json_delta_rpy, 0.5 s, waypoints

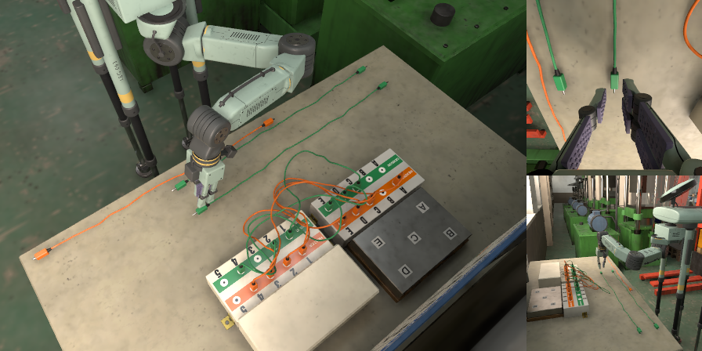R 623 -159 75, 1 -21 -98, 100 3 0, 21. Base. Camera 1114 -344 1009, -41 32 -86, 60 80 1

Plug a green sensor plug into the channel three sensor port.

{"arm": {"position": {"x": 2.2, "y": 0.6, "z": -52.6}, "rotation": {"roll": 0.1, "pitch": 0.0, "yaw": 0.5}}}
